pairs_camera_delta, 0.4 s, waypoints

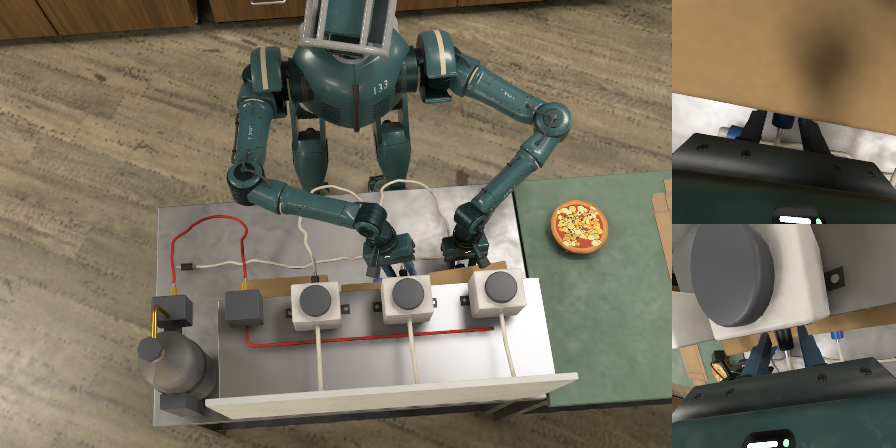R 159 121 1639, 40 62 67, -91 20 36, 37. L 328 121 1823, 3 65 76, -99 14 -8, 43. Base. Camera 1804, -2 -35 -94

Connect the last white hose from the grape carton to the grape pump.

R: position x=-71 y=-105 z=+7 rotation rx=+3.2 ry=+2.1 rz=+14.1 | L: position x=+2 y=-39 z=-25 rotation rx=+0.1 ry=-2.2 rz=-6.8 grip=+1 | base forward=+0 left=+0 turn_left=+0.0
